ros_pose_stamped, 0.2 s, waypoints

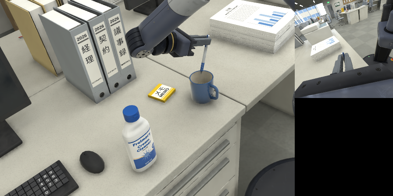R 395 -220 222, -82 -47 -34, -50 87 0, 9. Camera 438 601 706, 16 -75 -64, -98 -7 -17
pose: {position: {x: 0.3953, y: -0.2200, z: 0.2221}, orientation: {x: 0.211, y: -0.792, z: 0.147, w: 0.554}}
gripper: {position: 0.0088}

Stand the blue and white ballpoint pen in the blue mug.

pose: {position: {x: 0.3954, y: -0.2193, z: 0.2166}, orientation: {x: 0.211, y: -0.792, z: 0.147, w: 0.554}}
gripper: {position: 0.0002}
